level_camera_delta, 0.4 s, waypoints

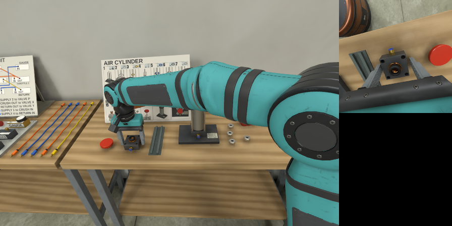R -195 514 583, 0 100 0, -100 0 8, 74. Base. Camera 539, -5 56 83, 100 9 0

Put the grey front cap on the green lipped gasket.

R500501500499500501475 B500500500
